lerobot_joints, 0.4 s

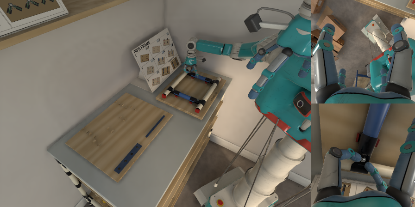R joints -33 49 47 75 58 -93 -51, 44 -747 850, -3 6 -100, 100 0 -3, 15, tips 0 -14 111, 97 0 108, 0 14 111, -96 0 109. L joints 132 18 -76 41 -57 115 -31, 417 -18 1391, 0 0 -100, 0 -100 0, 126, tips 0 73 123, 73 0 123, 0 -73 123, -73 0 123. Torso joints 523. Base. Camera 770 129 1616, -33 -64 -70, -89 45 0
{"right_j1.pos": -33.0, "right_j2.pos": 48.6, "right_j3.pos": 46.8, "right_j4.pos": 74.8, "right_j5.pos": 57.9, "right_j6.pos": -92.8, "right_j7.pos": -51.0, "right_grip.pos": 12, "right_thumb_x.pos": 0.0, "right_thumb_y.pos": -14.3, "right_thumb_z.pos": 110.8, "right_index_x.pos": 96.7, "right_index_y.pos": 0.0, "right_index_z.pos": 108.1, "right_middle_x.pos": 0.0, "right_middle_y.pos": 13.9, "right_middle_z.pos": 111.1, "right_ring_x.pos": -95.5, "right_ring_y.pos": 0.0, "right_ring_z.pos": 109.0, "left_j1.pos": 132.0, "left_j2.pos": 18.5, "left_j3.pos": -76.0, "left_j4.pos": 41.2, "left_j5.pos": -56.7, "left_j6.pos": 114.8, "left_j7.pos": -30.7, "left_grip.pos": 100, "left_thumb_x.pos": 0.0, "left_thumb_y.pos": 72.7, "left_thumb_z.pos": 123.1, "left_index_x.pos": 72.8, "left_index_y.pos": 0.0, "left_index_z.pos": 123.1, "left_middle_x.pos": 0.0, "left_middle_y.pos": -72.8, "left_middle_z.pos": 123.1, "left_ring_x.pos": -72.8, "left_ring_y.pos": 0.0, "left_ring_z.pos": 123.1, "t1.pos": 523.2, "forward.pos": 0.0, "left.pos": 0.0, "turn_left.pos": 0.0}

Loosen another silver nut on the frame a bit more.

{"right_j1.pos": -29.6, "right_j2.pos": 46.2, "right_j3.pos": 50.2, "right_j4.pos": 74.1, "right_j5.pos": 52.8, "right_j6.pos": -95.9, "right_j7.pos": -30.2, "right_grip.pos": 12, "right_thumb_x.pos": 0.0, "right_thumb_y.pos": -13.8, "right_thumb_z.pos": 111.4, "right_index_x.pos": 95.8, "right_index_y.pos": 0.0, "right_index_z.pos": 108.3, "right_middle_x.pos": 0.0, "right_middle_y.pos": 14.1, "right_middle_z.pos": 111.5, "right_ring_x.pos": -95.9, "right_ring_y.pos": 0.0, "right_ring_z.pos": 108.7, "left_j1.pos": 132.0, "left_j2.pos": 18.4, "left_j3.pos": -76.0, "left_j4.pos": 41.2, "left_j5.pos": -56.7, "left_j6.pos": 114.7, "left_j7.pos": -30.7, "left_grip.pos": 100, "left_thumb_x.pos": 0.0, "left_thumb_y.pos": 72.7, "left_thumb_z.pos": 123.1, "left_index_x.pos": 72.8, "left_index_y.pos": 0.0, "left_index_z.pos": 123.1, "left_middle_x.pos": 0.0, "left_middle_y.pos": -72.8, "left_middle_z.pos": 123.1, "left_ring_x.pos": -72.8, "left_ring_y.pos": 0.0, "left_ring_z.pos": 123.1, "t1.pos": 523.6, "forward.pos": 0.0, "left.pos": -0.1, "turn_left.pos": 0.0}
